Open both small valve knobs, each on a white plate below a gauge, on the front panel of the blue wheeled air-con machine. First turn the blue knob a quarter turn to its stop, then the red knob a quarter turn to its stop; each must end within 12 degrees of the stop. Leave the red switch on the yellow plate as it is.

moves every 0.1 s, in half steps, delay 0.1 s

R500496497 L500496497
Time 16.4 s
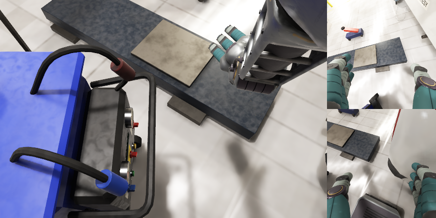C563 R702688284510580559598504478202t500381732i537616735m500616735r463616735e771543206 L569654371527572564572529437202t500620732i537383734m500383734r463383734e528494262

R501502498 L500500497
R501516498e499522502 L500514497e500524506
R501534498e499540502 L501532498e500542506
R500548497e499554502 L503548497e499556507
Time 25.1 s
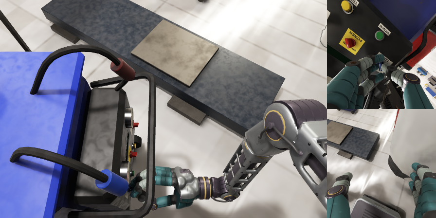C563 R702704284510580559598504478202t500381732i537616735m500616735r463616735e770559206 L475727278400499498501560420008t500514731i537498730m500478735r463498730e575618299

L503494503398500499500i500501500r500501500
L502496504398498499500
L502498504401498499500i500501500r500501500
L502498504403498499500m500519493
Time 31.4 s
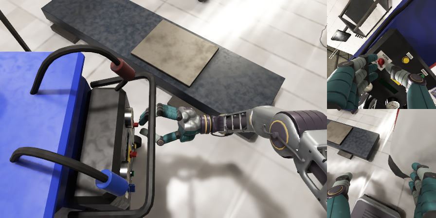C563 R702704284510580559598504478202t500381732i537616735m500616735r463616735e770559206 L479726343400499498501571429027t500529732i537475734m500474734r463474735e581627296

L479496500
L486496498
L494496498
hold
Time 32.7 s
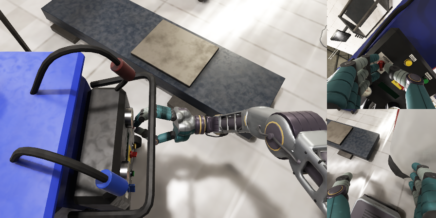C563 R702704284510580559598504478202t500381732i537616735m500616735r463616735e770559206 L475726343400500499501571429015t500523732i537481734m500480734r463482735e578627296

Lt500496500i500504500m500504500r500505500
Lt500496500i500504500m500499500r500505500
Lt500496500i500504500m500499500r500505500
Lt500501500i500504500r500503500
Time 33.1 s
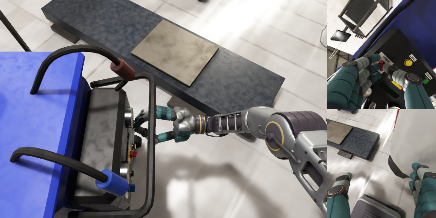C563 R702704284510580559598504478202t500381732i537616735m500616735r463616735e770559206 L475726343400500499501571429008t500519732i537485734m500483735r463488735e578627296

Li500504500
Lt500496499i500501500m500503499r500502499
Lt500487495i500504498m500507498r500506497
Lt500479491i500508496m500511496r500510495
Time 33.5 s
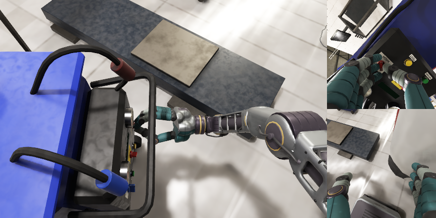C563 R702704284510580559598504478202t500381732i537616735m500616735r463616735e770559206 L475726343400500499501571429008t500518732i537489734m500482735r463491734e578627296

L501494498497500500500t500478489i500509495m500512495r500510495
L500492500482500500500t500479490i500507497m500513495r500507497
L500492500460500500500m500514495
L502492501432500499500t500481491i500501500
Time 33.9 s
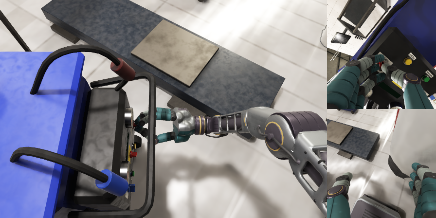C563 R702704284510580559598504478202t500381732i537616735m500616735r463616735e770559206 L475727343400500499501564423004t500514730i537498730m500482734r463502729e578627296

L502492501409500501500
L502492501399500500500m500515495
L502494501398500499500
L500496503399498500500
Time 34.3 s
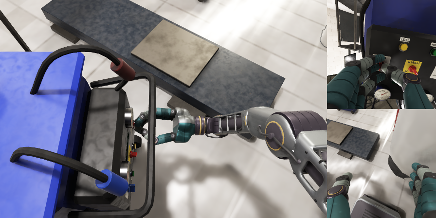C563 R702704284510580559598504478202t500381732i537616735m500616735r463616735e770559206 L475726343400500499501506400004t500514730i537499730m500482734r463503729e578626296

L500496503404498501500
L502498501415500501500
L502498501429500499500
L502500501448500500500
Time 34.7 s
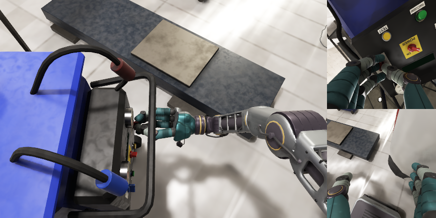C563 R702704284510580559598504478202t500381732i537616735m500616735r463616735e770559206 L475726343400500499501444417004t500514731i537499730m500482734r463503729e578626296

L502500501466500500500
L500500500482500500500
hold
hold
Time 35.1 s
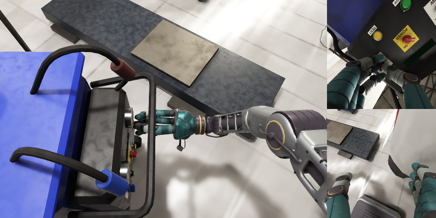C563 R702704284510580559598504478202t500381732i537616735m500616735r463616735e770559206 L475725343400500499501427432004t500514731i537499730m500482734r463503729e578626296

Lt500485493m500512496
Lt500494498m500505499
Lt500501500m500499500
Lt500501500i500498500r500498500
Lt500501499i500497500m500498500r500497500
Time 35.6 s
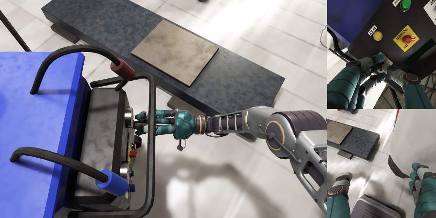C563 R702704284510580559598504478202t500381732i537616735m500616735r463616735e770559206 L475726343400500499501427432007t500516731i537499730m500481735r463503729e578626296

L500498497t500501499i500496500m500497500r500496500
Lt500504499i500492501m500494500r500492501
Lt500506500i500488503m500494500r500484503
Lt500507500i500487504m500497500r500483504
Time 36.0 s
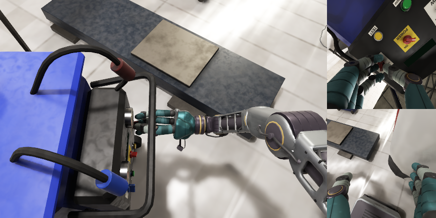C563 R702704284510580559598504478202t500381732i537616735m500616735r463616735e770559206 L475726343400500499501427432014t500520731i537493730m500477734r463497729e578627296

Lt500504501i500490503m500501500r500487504
L503494497t500503501i500491502m500501500r500490503
L510494498t500507500i500488501m500494500r500488501
L523494498t500512500i500485501m500488500r500484501
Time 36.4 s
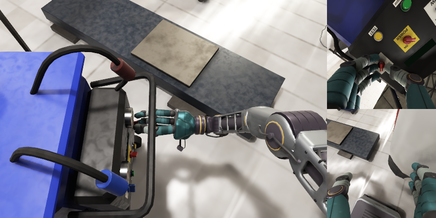C563 R702704284510580559598504478202t500381732i537616735m500616735r463616735e770559206 L475726343400500499501427432021t500525732i537480734m500476734r463480734e578626296

L545496497t500514500i500485500m500486500r500484500
L568496498i500489500m500491500
L588496499t500506500i500494500e553504503
L598494497e560508501
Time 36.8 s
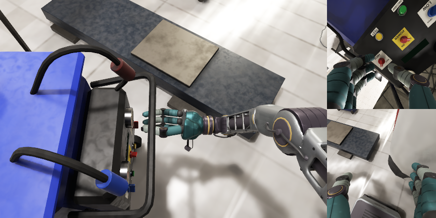C563 R702704284510580559598504478202t500381732i537616735m500616735r463616735e770559206 L486726344400500500500427432048t500538732i537464734m500463734r463463734e583625297

L596496499
L584496498
L559496499
L538496496
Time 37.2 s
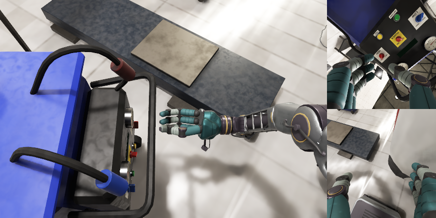C563 R702704284510580559598504478202t500381732i537616735m500616735r463616735e770559206 L504726344400500500500427432050t500540732i537463734m500462734r463462734e594623299

L518496497
hold
hold
hold
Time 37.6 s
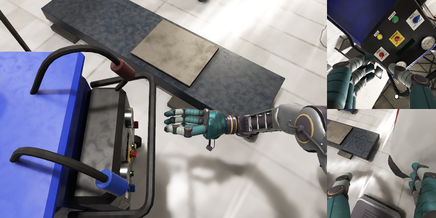C563 R702704284510580559598504478202t500381732i537616735m500616735r463616735e770559206 L507726344400500499501427432050t500540732i537462734m500462734r463462734e596624298

hold
L500494497
hold
hold
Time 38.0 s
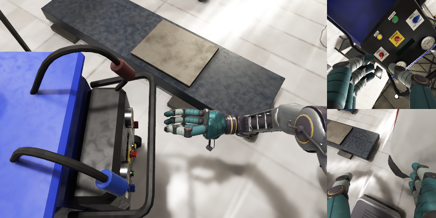C563 R702704284510580559598504478202t500381732i537616735m500616735r463616735e770559206 L507726344400500499501427432050t500540732i537462734m500462734r463462734e596624298

hold
hold
hold
hold
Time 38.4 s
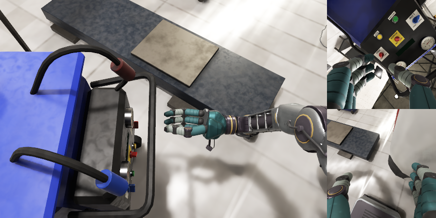C563 R702704284510580559598504478202t500381732i537616735m500616735r463616735e770559206 L507726344400500499501427432050t500540732i537462734m500462734r463462734e596624298

done
